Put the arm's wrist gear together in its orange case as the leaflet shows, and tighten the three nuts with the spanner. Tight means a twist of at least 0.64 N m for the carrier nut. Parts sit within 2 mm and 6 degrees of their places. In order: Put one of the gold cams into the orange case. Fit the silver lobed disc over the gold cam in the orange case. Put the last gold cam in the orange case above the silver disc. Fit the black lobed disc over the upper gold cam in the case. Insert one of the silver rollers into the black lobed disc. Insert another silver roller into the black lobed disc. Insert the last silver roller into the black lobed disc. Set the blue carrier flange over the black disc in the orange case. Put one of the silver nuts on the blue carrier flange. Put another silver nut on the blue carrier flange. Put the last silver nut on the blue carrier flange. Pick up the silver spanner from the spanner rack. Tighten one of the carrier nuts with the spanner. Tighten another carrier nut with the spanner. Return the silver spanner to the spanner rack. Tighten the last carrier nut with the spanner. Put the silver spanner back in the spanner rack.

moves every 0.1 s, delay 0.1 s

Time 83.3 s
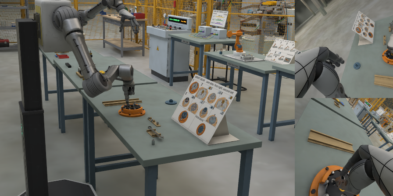C517 R475670802502600500514499599003t516536635i517562636m507548570r489545562e439619696 L470573891500600500411500546104t509510633i525388635m506387635r489387631e379559942

R499514500497500498500
R499510500496500498500
Rt500508497
hold
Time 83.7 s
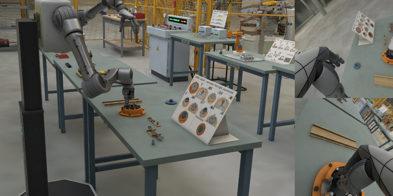C517 R475675802504600496514503599003t516535634i517562636m507548570r489545562e438621698 L470573891500600500411500546104t509510633i525388635m506387635r489387631e379559942

R500499499
hold
Rt500504499i500497499
Rt500500501i500499500
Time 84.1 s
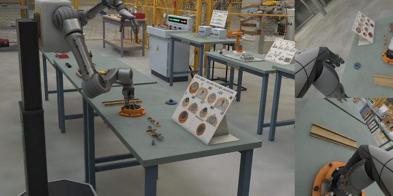C517 R475675802504600496514503599003t516535634i517562636m507548570r489545562e438621698 L470573891500600500411500546104t509510633i525388635m506387635r489387631e379559942

Rt500499500i500501500
hold
Rt500499500i500501500
Rt500499500i500502500
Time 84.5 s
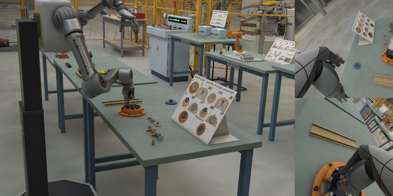C517 R475675802504600496514503599006t516534634i517563636m507548570r489545562e438621698 L470573891500600500411500546104t509510633i525388635m506387635r489387631e379559942

Rt499495500i499505500m500500501
Rt499496500i499507500m500499505r500499504
Rt500498500m500500505r500499506
Rt500501500m499501504r500498507
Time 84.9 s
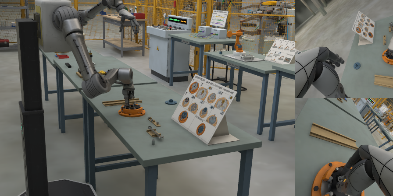C517 R475675802504600496514503599013t515530634i516570636m507548574r489544567e438621698 L470573891500600500411500546104t509510633i525388635m506387635r489387631e379559942

Rm499501504r500499505
Rm500500502
R499496499m500500502r500500502
R499488499m500500502
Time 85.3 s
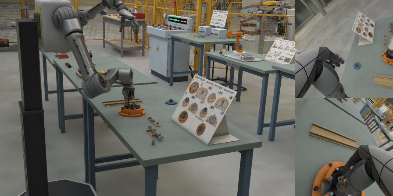C517 R475674802504600496514503599012t515531634i516570636m507548577r489543571e438621698 L470573891500600500411500546104t509510633i525388635m506387635r489387631e379559942

R499481500
R499479500
R500483499m500499501
Rm500499501
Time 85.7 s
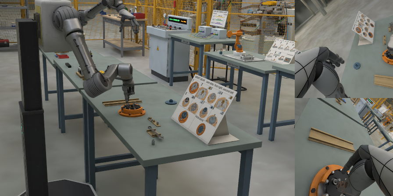C517 R475667802504600496514503599012t515531634i516570636m507548579r489543571e441619697 L470573891500600500411500546104t509510633i525388635m506387635r489387631e379559942

Rm500499501
Rm500500501
Rm500500501
R500497496t500498500i500502500
R502494490500499500500
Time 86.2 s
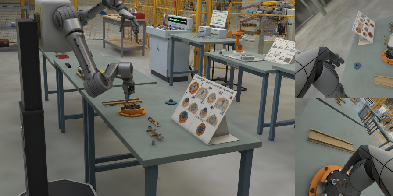C517 R475666802504600496514503599012t515531634i516571636m507547580r489543571e441618697 L470573891500600500411500546104t509510633i525388635m506387635r489387631e379559942

R505493479500497500500t500498500
R509493467501495500500
R513494456501494501500
R515496449501494501500
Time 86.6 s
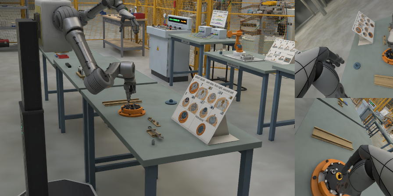C517 R479663789504600497507503600014t515529634i516572636m507547580r489543571e444608684 L470573891500600500411500546104t509510633i525388635m506387635r489387631e378559942

R516496447501494501500
R516497446501494501500
R516498446500494501500e505455470
R516499447500493501500e505457476
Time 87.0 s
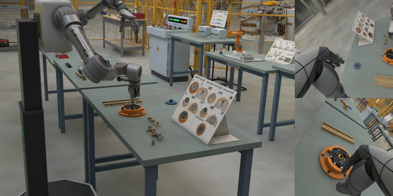C517 R486662766503600499498501600015t515529634i516572636m507547580r489543571e445589668 L470573891500600500411500546104t509510633i525388635m506387635r489387631e378559942

R516499447500493501500
R517499447500494501500
R516499447500494501500
R516500447500493501500
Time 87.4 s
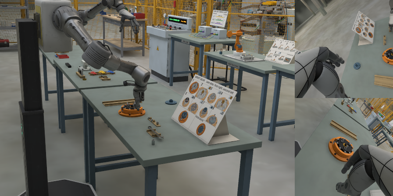C517 R493662743503600500488500599015t515529634i516572636m507547580r489543571e446572660 L470573891500600500411500546104t509510633i525388635m506387635r489387631e379559942

R515501447500493501500
R515501447500493501500
R515502447500493501500
R516503447500493502500
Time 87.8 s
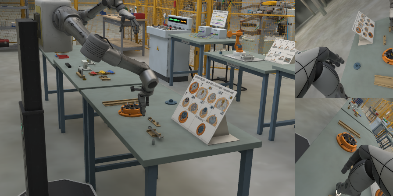C517 R501663720502600501478499597015t515529634i516572636m507547580r489543571e445566658 L470573891500600500411500546104t509510633i525388635m506387635r489387631e379559942

R515504448500493502500
R515505448499493501500
R515507448499494501500
R515508448499494501500
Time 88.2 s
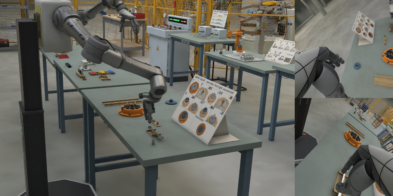C517 R508665697501600503469498595015t515529634i516572636m507547580r489543571e446570660 L471573891500600501411500546104t509510633i525388635m506387635r489387631e379559942

R513510453499494501500
R510511460499495501500
R506512472498497501500
R502512486
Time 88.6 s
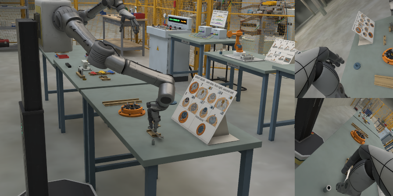C517 R514669679500600503462497593015t515529634i516572636m507547580r489543571e452577666 L471573891500600501411500546104t509510633i525388635m506387635r489387631e379559942

R499510496
hold
hold
hold
